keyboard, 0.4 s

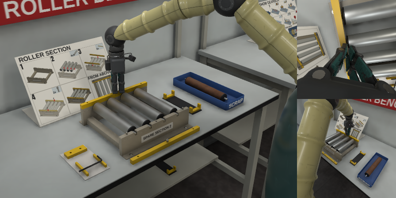R -134 668 1349, 0 100 0, 23 0 -97, 9. Camera 783, 0 47 88, 100 1 0

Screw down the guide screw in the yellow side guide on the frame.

> a1 s1 e2 z14
